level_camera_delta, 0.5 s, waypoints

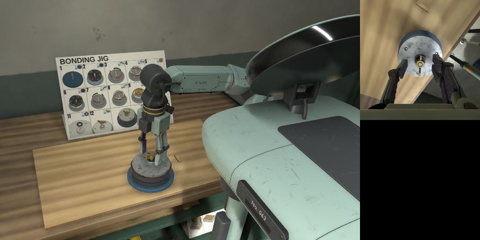R -36 616 805, 0 100 0, 80 0 -60, 58. Base. Camera 726, 4 52 85, 100 -8 0

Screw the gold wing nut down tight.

R500501500500388500500 B500500500
